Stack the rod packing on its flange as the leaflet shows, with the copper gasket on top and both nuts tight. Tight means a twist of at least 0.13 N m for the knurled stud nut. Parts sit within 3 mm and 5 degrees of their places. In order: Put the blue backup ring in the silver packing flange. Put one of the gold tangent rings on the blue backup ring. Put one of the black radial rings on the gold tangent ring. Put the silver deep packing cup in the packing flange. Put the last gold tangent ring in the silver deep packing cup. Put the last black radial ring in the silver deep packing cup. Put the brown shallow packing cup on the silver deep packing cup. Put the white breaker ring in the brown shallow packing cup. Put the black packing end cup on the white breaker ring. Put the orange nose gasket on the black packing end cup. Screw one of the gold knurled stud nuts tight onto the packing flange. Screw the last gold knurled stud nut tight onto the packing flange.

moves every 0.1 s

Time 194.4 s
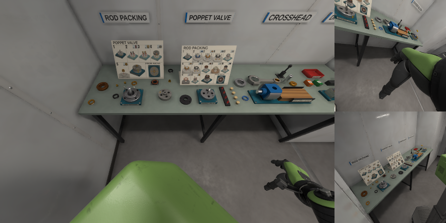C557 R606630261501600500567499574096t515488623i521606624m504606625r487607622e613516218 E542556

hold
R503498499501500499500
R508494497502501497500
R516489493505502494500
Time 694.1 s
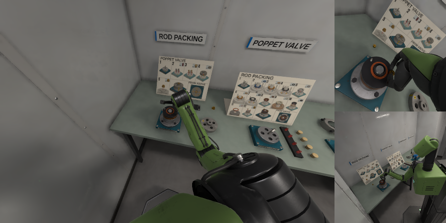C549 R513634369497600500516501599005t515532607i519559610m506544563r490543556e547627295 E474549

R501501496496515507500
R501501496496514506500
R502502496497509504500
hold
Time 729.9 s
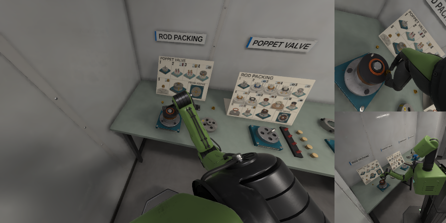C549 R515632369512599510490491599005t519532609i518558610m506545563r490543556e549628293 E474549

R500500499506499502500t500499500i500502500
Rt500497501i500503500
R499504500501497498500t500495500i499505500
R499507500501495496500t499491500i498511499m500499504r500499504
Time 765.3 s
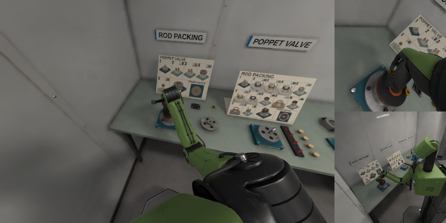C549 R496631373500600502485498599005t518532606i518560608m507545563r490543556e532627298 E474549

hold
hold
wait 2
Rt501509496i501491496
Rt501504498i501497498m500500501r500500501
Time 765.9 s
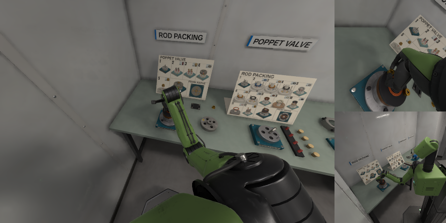C549 R496631373500600502485498599005t518532606i518560608m507545563r490543556e532627297 E474549

Rt500498500i500505500m500500502r500499502
Rt499498500i502505500m500500503r500499503
R500500501t495498500i505503500m500500503
Rt491500500i509499500r500500502
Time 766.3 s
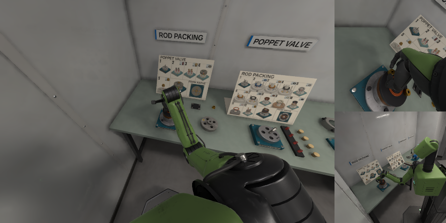C549 R496631373500600502485498599010t515530606i522565608m507545566r490542559e532627297 E474549

Rt489502500i509496500m500500502
Rt493503500i505495500r500500501
Rt500506499i500493499r500500501
Rt505509498i495491497m500500501
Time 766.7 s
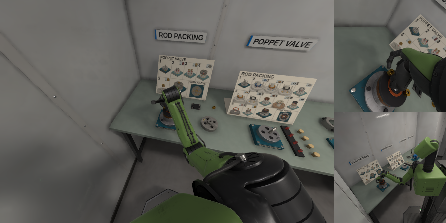C549 R496631373500600502485498599002t507534606i528558607m507545567r490542560e532627297 E474549

Rt507511497i494490496r500500501
Rt508508498i496493497
Rt508508497i496493496m500500501
Rt509507496r500500501
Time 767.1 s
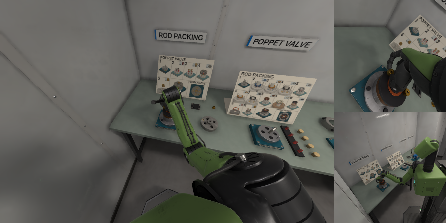C549 R496631373500600503485497599002t510534608i526557608m507545569r490542561e532627298 E474549

Ri495493495
Rt508509495i495493495
Rt508509495
Rt508509494i497492495
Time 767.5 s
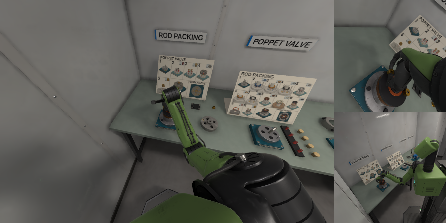C549 R496631373500600503485497599004t514533608i522560609m507545569r490542562e532627298 E474549

hold
Rt505510495
Rt501499499i499501499
Rt501498499i499504499
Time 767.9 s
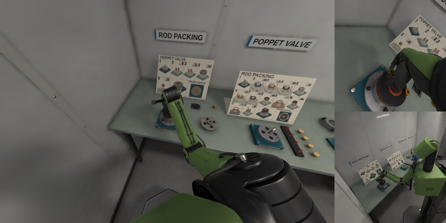C549 R496631373500600503485498599006t519532607i519561608m507545569r490542562e532627297 E474549

Rt501498499i499505500
Rt497499499i503503500
Rt491500500i507500500
Rt488502500i510497500
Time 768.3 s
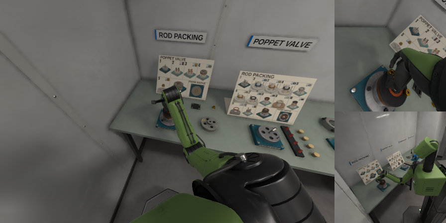C549 R496631373500600502485498599009t513530606i523564608m507545569r490542562e532627297 E474549

R500500500t489503500i508496500
Rt496505500i503494500
Rt503508499i497491498
Rt507511497i494489496
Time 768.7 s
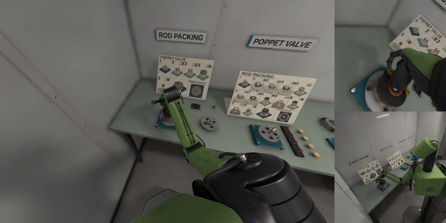C549 R496631373500600502485498599001t507535606i527556607m507545569r490542562e532627297 E474549

Rt508508497
Rt508508497
Rt509507497
Rt508508496i495494496
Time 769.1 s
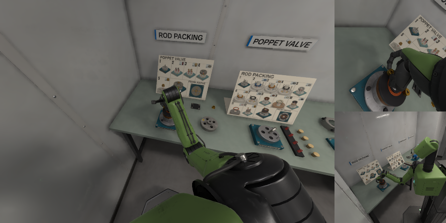C549 R496631373500600503485497599002t510534607i527557608m507545569r490542562e532627297 E474549

Rt509508495i495494495
Rt509509495i495493495
Rt508509495i496492495
Rt507509495
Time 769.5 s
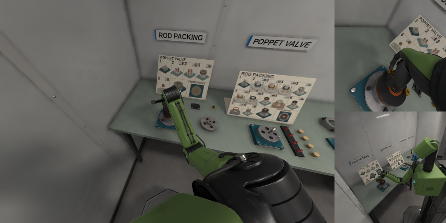C549 R496631373500600503485497599004t516533607i521560609m507545569r490542562e532627297 E474549

hold
Rt502499499i499500499
Rt502499499i499503499
Rt502498499i499505499
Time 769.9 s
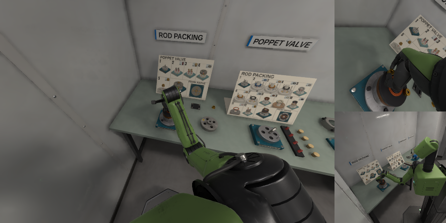C549 R496631373500600502485498599007t519531607i518562608m507545569r490542562e532627297 E474549

Rt499498499i501504500
Rt493499500i505501501
Rt489501500i510498500
Rt488503500i510496500
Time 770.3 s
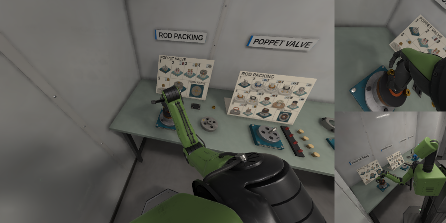C549 R496631373500600502485498599009t511530606i526564608m507545569r490542562e532627297 E474549

Rt493504500i505495499
Rt500507499i499493498
Rt506510498i495490497
Rt507511497i494490497
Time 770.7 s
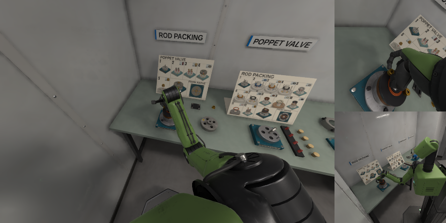C549 R496631373500600503485498599001t508535607i527557607m507545569r490542562e532627297 E474549

Rt508508497i496493497
hold
Rt508508496i496493496
Rt508508495
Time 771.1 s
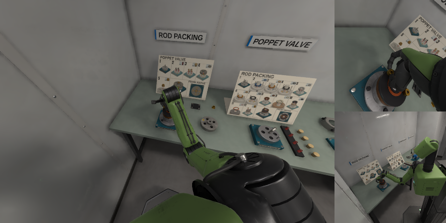C549 R496631373500600503485497599003t510533608i525558608m507545569r490542562e532627297 E474549

Rt509509495i495493495
Rt509509494i496493495
Ri496492495
Rt506510494
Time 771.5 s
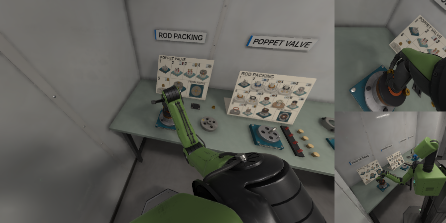C549 R496631373500600503485497599005t517533607i520560609m507545569r490542562e532627297 E474549

hold
Rt502499499i500502500
Rt502498499i500504500
Rt500498499i500505500
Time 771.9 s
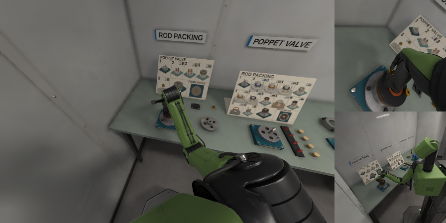C549 R496631373500600502485498599008t520531606i518563608m507545569r490542562e532627297 E474549

Rt495499500i504503500
Rt490500500i508499500
Rt488502500i511496500
Rt491503500i507495500
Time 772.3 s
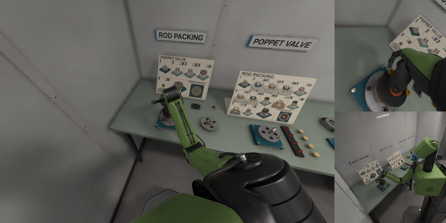C549 R496631373500600502485498599007t508531606i528562608m507545569r490542562e532627297 E474549

Rt498505500i502494499
Rt504509498i496491497
Rt507511497i494490496
Rt508509497
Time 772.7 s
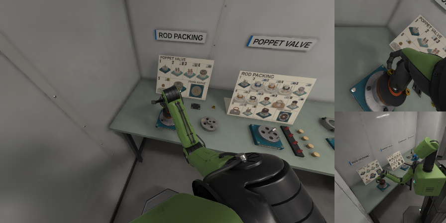C549 R496631373500600503485498599001t508535607i527556608m507545569r490542562e532627298 E474549

hold
Rt508508496i496493496
Rt508508495i495494495
Rt508508495
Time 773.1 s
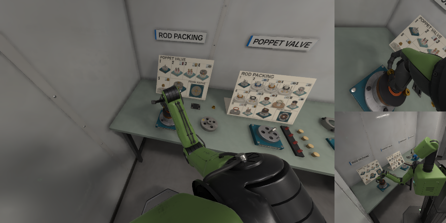C549 R496631373500600503485497599003t512533607i525558608m507545569r490542562e532627297 E474549

Rt508509495i495493495
Rt507509495
Rt507509494i497491495
Rt505510495
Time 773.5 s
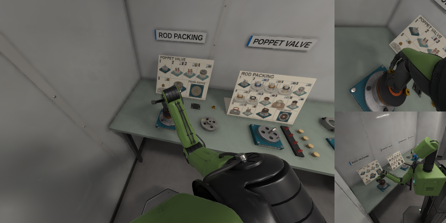C549 R496631373500600503485497599005t518532607i519560608m507545569r490542562e532627297 E474549

Rt502499499i498501500
Rt501498499i499504500
Ri499505500
Rt497499499i502503499
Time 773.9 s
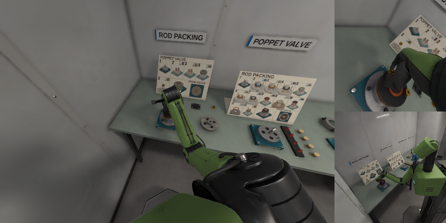C549 R496631373500600502485498599009t519530606i518564608m507545569r490542562e532627297 E474549

Rt492500500i507500500
Rt489501500i511497500
Rt489502500i509496500
Rt495504499i504495499
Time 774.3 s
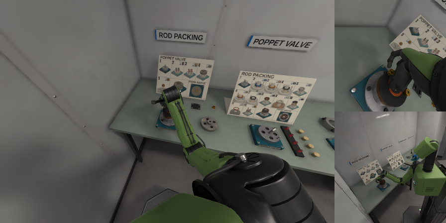C549 R496631373500600502485498599007t507531606i529561608m507545569r490542562e532627297 E474549

Rt501508499i498492498
Rt506511498i494490497
Rt508509498i494492497
Rt508508497
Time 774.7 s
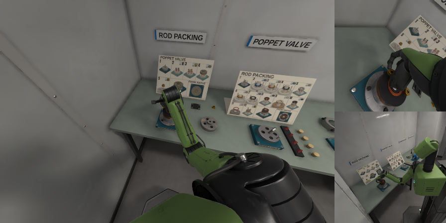C549 R496631373500600503485497599002t509534608i526557608m507545569r490542562e532627298 E474549

Rt508508496
Rt508508496
Rt508509495i497493495
Rt508509495i496493495
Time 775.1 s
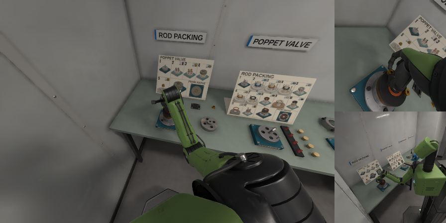C549 R496631373500600503485497599004t513533607i524559609m507545569r490542562e532627298 E474549

Rt508509495
Ri497492495
Rt505510494i498491495
Rt502500499i498500499
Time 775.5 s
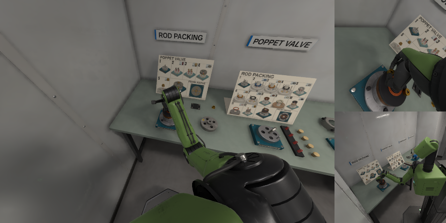C549 R496631373500600503485497599005t518532607i519560609m507545569r490542562e532627297 E474549

Rt502499499i499502500
Rt501498499i499505500
Rt499498499i500504499
Rt495499500i505502500
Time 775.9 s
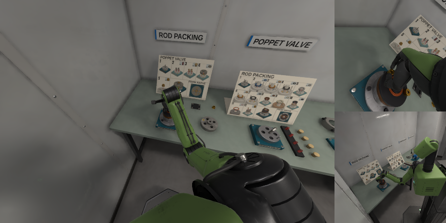C549 R496631373500600502485498599010t519530606i518565608m507545569r490542562e532627297 E474549

R500500500t490501500i510498500
Rt488502500i511496500
Rt492503500i506495500
Rt499506499i500493498
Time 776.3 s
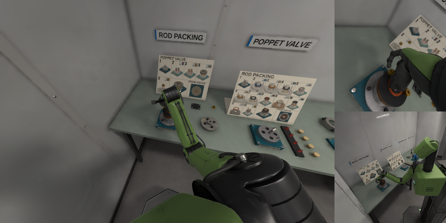C549 R496632373500600502485498599005t507532606i529560608m507545569r490542562e532627297 E474549

Rt505510498i495491497
Rt507511497i494490496
Rt508508498
Rt508508497i496493497
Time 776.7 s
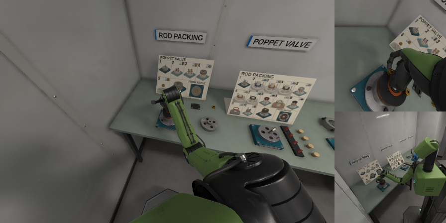C549 R496631373500600503485497599001t509535608i527557608m507545569r490542562e532627297 E474549

Ri495493496
Rt508508495
Rt508508495i495493495
Rt508509494i496493495
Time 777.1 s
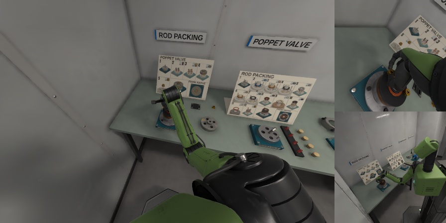C549 R496631373500600503485497599004t514533608i522559609m507545569r490542562e532627297 E474549

Rt508509494
hold
hold
Rt501499499i498501499
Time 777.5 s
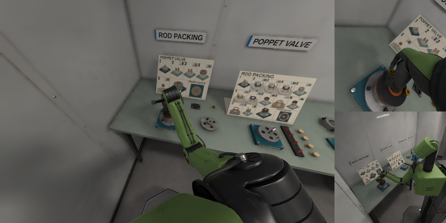C549 R496631373500600503485497599005t519532607i519560608m507545569r490542562e532627297 E474549

Rt501498499i498504500
Rt500498499i498505500
Rt497499500i503503500
Rt492500500i508500500
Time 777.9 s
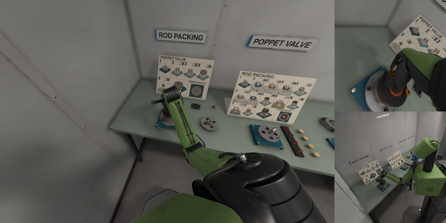C549 R496632373500600502485498599010t518530606i518565608m507545569r490542562e532627297 E474549

Rt489502500i511497500
Rt489502500i508496500
Rt496505500i503494499
Rt502508499i497491498
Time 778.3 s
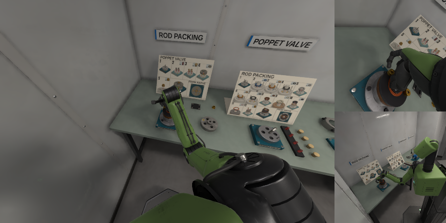C549 R496632373500600502485498599004t507533606i529559608m507545569r490542562e532627297 E474549

Rt507511497i494489496
Rt508509497
Rt508508497
Ri495494496
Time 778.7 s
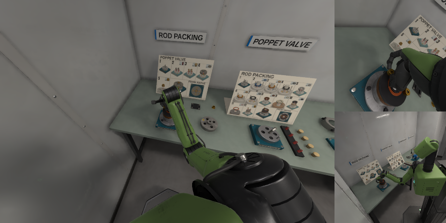C549 R496631373500600503485497599001t509534607i527557608m507545569r490542562e532627297 E474549

Rt508508496
Rt508508495i495493495
Rt508509495i496493495
Rt508509494i496492495
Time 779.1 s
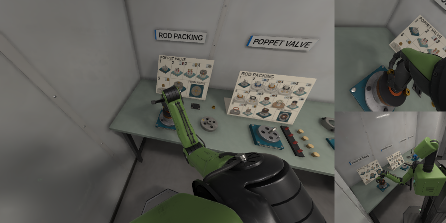C549 R496631373500600503485497599004t515533608i522560609m507545569r490542562e532627297 E474549

Rt507509494
Ri499491495
Rt501500499i499500499
Rt501499499i500503499
